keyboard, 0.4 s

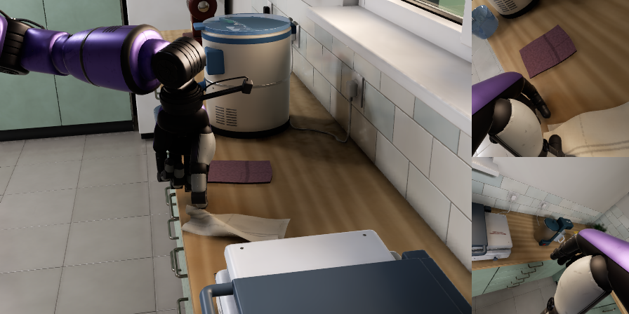R -272 230 411, 0 100 0, 81 0 -59, 168, tips 26 -19 216, 37 182 218, 7 183 219, -22 184 213, -49 181 180. L -96 656 1219, 3 90 -43, 7 -43 -90, 26, tips 29 -45 196, 29 -120 197, 11 -76 130, -17 -71 115, -37 -69 104. Camera 1556, -1 40 92, 100 3 0

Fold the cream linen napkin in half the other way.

L> r26 w1 index 0 1 1
